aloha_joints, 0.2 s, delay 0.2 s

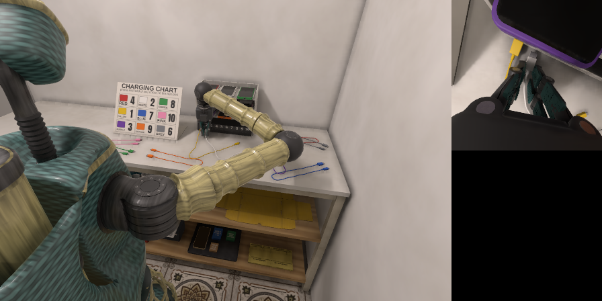R joints 87 47 102 105 83 94 -129, 775 -195 793, 17 2 -99, 10 -100 0, 15. Torso joints 402. Base. Camera -329 -453 1392, 84 11 -54, 15 -99 3
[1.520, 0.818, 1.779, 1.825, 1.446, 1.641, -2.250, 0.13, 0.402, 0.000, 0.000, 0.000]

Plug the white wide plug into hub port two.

[1.524, 0.801, 1.773, 1.798, 1.442, 1.641, -2.234, 0.05, 0.402, 0.000, 0.000, 0.000]
